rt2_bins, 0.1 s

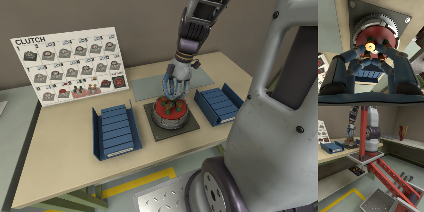R 648 -14 982, -5 21 -98, -97 -23 0, 22, tips 18 -20 146, 18 18 146, -18 7 143, -18 -7 143. Base. Head -19 49. Camera 287 165 1374, 62 -21 -76, -32 -95 0

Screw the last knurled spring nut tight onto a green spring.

0 126 126 128 128 128 173 206 128 128 128 128 128 128 128 129 128 128 128 128 128 128 128 128 128
